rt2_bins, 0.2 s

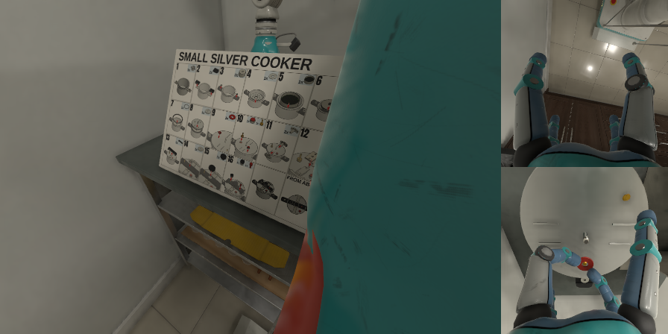R 378 -608 165, -2 3 -100, 68 73 0, 17, tips 0 -16 111, 88 0 115, 0 15 111, -85 0 117. L 301 297 157, 0 0 -100, -50 -87 0, 126, tips 0 73 123, 73 0 123, 0 -73 123, -73 0 123. Base. Head -60 38. Camera 119 -75 289, 39 -68 -62, -87 -50 0

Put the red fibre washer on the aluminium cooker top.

0 133 128 124 129 131 128 249 128 128 128 128 128 128 128 128 128 128 128 128 128 128 128 128 128 128 0 128 128 128 128 128 128 128 128 128 128 128 128 128 128 128 128 128
